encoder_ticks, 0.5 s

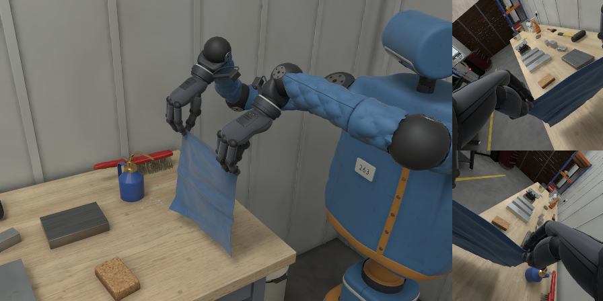R joints 62 59 -22 115 65 -102 32, 489 -367 295, 1 0 -100, 100 3 1, 0, tips 17 43 122, 24 56 124, 6 54 123, -13 51 121. L joints 112 -6 -87 82 -111 88 -89, 489 -148 297, 2 -10 -99, -100 -1 -2, 0, tips 17 -44 122, 24 -56 125, 6 -54 124, -13 -51 121. Torso joints 413. Camera 951 518 742, -50 -74 -45, -84 54 3
2751,2723,1794,3351,2787,888,2414,0,17,43,122,24,56,124,6,54,123,-13,51,121,3319,1975,1060,2976,790,3049,1038,0,17,-44,122,24,-56,125,6,-54,124,-13,-51,121,413

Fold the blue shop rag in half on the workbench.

2755,2723,1794,3348,2790,884,2412,0,19,56,116,23,46,120,6,52,122,-13,52,121,3329,1977,1053,2977,801,3042,1039,0,19,-58,116,23,-45,121,6,-50,122,-13,-51,121,414
